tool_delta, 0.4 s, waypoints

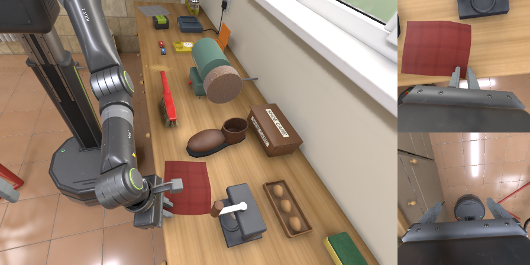R -391 425 132, 0 100 0, -97 0 -25, 110. L -20 541 168, 41 91 9, 7 7 -100, 16. Camera 1436, 9 77 64, 99 -12 0

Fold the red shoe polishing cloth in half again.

R500500500 L499500503500500500484
